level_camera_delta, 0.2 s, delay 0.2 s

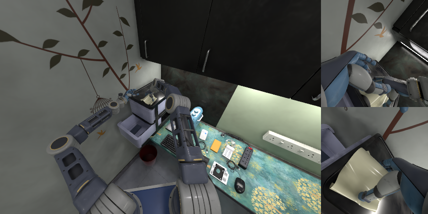R -96 575 781, 5 100 6, -79 0 62, 69, tips 11 3 105, 17 82 104, 3 88 103, -10 91 101. L -194 467 725, 90 0 44, 44 0 -90, 39, tips 13 -4 104, 13 -75 105, 5 -36 63, -8 -34 56. Camera 999, 0 65 76, 100 0 0

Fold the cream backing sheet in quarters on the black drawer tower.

R503504500497500503462t502523498i500483502m500484502r500485501 L500500500500500500501t500500500i500500500m500500500r500500500
